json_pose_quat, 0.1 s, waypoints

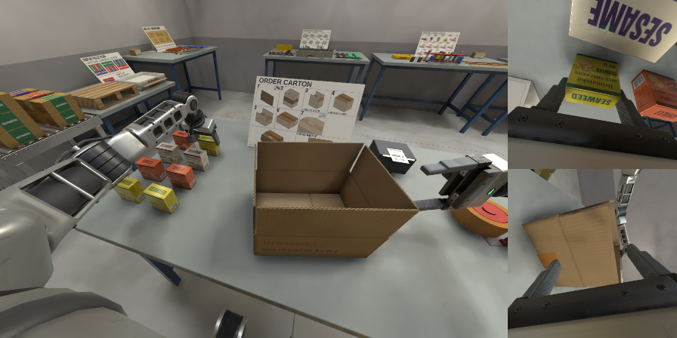R 455 -235 178, -28 93 -24, -7 23 97, 110. L 640 397 64, 41 2 -91, -5 100 0, 74. Base. Head 18 42. Camera 120 26 452, 71 23 -67, 31 -95 0
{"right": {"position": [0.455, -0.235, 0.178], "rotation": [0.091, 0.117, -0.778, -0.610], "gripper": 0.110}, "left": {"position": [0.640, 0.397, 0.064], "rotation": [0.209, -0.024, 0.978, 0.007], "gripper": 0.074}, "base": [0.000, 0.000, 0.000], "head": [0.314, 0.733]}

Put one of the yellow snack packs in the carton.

{"right": {"position": [0.455, -0.234, 0.178]}, "left": {"position": [0.640, 0.395, 0.107], "rotation": [0.209, -0.019, 0.978, 0.006], "gripper": 0.064}, "head": [0.309, 0.733]}
